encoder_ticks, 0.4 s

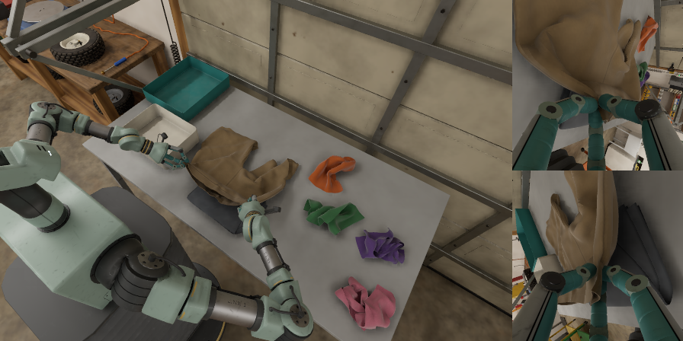R joints 39 61 -66 123 -147 45 35, 469 -181 959, 51 52 -68, -75 -12 -65, 1, tips 0 -10 148, 4 5 148, -5 6 147. L joints 65 62 -102 113 -121 12 30, 471 163 954, 42 -70 -58, 70 -15 70, 1, tips 0 10 145, 5 -6 143, -5 -6 143. Torso joints 487. Base. Camera 66 -508 1959, 45 33 -83, 58 -81 0
2493,2744,1301,3443,374,2558,2446,1,0,-10,148,4,5,148,-5,6,147,2788,2750,888,3339,667,2180,2393,1,0,10,145,5,-6,143,-5,-6,143,487,0,0,2048

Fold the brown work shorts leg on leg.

2486,2749,1296,3440,390,2542,2437,8,0,6,140,-12,-7,135,11,-7,135,2768,2753,897,3342,655,2180,2393,0,0,0,140,-2,1,137,2,1,137,487,0,0,2048
